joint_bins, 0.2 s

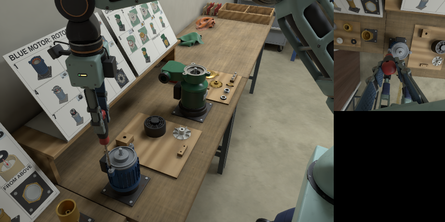R joints 7 40 48 72 -29 79 -169, 564 203 317, 1 0 -100, 47 -88 0, 31. Torso joints 380. Camera 167 527 719, 43 -67 -61, -84 -54 -1

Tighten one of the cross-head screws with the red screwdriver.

129 128 128 129 128 127 128 1 128
